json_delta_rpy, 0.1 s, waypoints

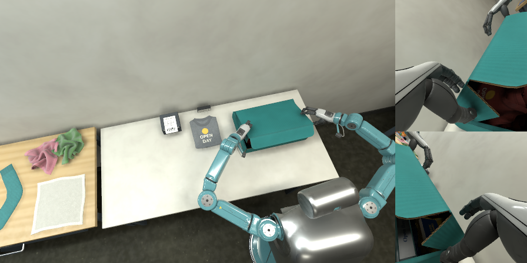R 672 -195 150, 35 35 -87, 61 61 50, 83, tips 15 -3 125, 21 95 126, 4 95 126. L 674 176 141, 32 -35 -88, -60 65 -47, 49, tips 16 -16 125, 21 -81 125, 4 -79 125. Base. Camera 170 503 1344, 43 -4 -90, -20 -98 -5

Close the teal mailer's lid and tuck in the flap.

{"right": {"position": {"x": -2.4, "y": 1.4, "z": 7.4}, "rotation": {"roll": -1.6, "pitch": 1.7, "yaw": -2.1}, "thumb": {"thumb_x": 0.0, "thumb_y": 0.2, "thumb_z": 0.1}, "index": {"index_x": -0.1, "index_y": -0.9, "index_z": -0.3}, "middle": {"middle_x": 0.0, "middle_y": 0.2, "middle_z": 0.0}}, "left": {"position": {"x": 0.2, "y": 0.5, "z": -1.3}, "rotation": {"roll": 0.8, "pitch": 0.6, "yaw": 0.1}, "grip": 0.45, "thumb": {"thumb_x": 0.0, "thumb_y": -0.8, "thumb_z": 0.0}, "index": {"index_x": 0.0, "index_y": 3.1, "index_z": 0.0}, "middle": {"middle_x": 0.0, "middle_y": 1.1, "middle_z": 0.0}}, "base": {"forward": 0.0, "left": 0.5, "turn_left": 0.0}}
